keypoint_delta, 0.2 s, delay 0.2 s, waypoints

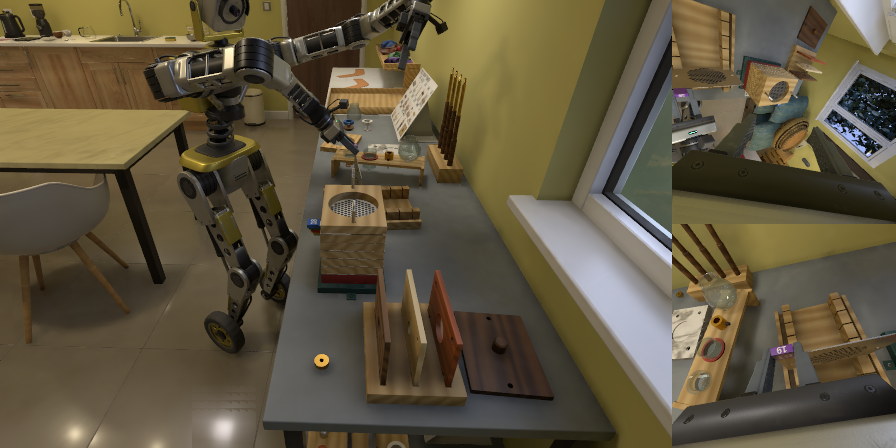R 60 459 1153, 71 70 5, 6 1 -100, 26. L 190 166 1075, -24 69 -69, 12 -68 -72, 75. Base. Camera 653, 0 55 84, 100 0 0

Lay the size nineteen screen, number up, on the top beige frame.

R497454499504499474501498527 L500500500 B500500500
